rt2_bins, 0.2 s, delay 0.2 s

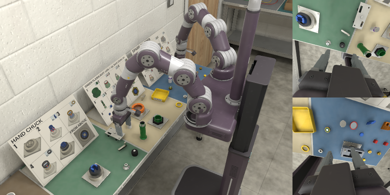R 392 -403 149, -2 1 -100, 29 -96 -1, 59. L 407 311 207, -1 -2 -100, 0 -100 2, 70. Base. Camera -197 1077 1221, 39 -66 -64, -88 -48 -5

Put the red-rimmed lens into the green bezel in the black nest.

0 150 114 105 128 127 183 95 119 147 100 128 128 128 146 128 128 128
